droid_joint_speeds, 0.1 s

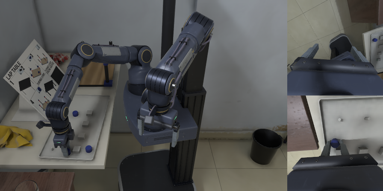R joints -30 81 33 54 -51 73 79, 469 213 25, 0 0 -100, -21 -98 0, 29. L joints 34 -29 -17 113 -21 80 2, 124 449 268, 0 0 -100, 78 -62 0, 110. Torso joints 505. Base. Camera 303 1082 918, -16 -79 -59, -98 20 0

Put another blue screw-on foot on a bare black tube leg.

[0.02, -0.15, 0.04, 0.09, 0.04, 0.09, -0.09, 1.00, 0.00, 0.00, 0.00, 0.01, 0.00, 0.00, 0.00, 0.00, 0.002, 0.000, 0.000, 0.00]
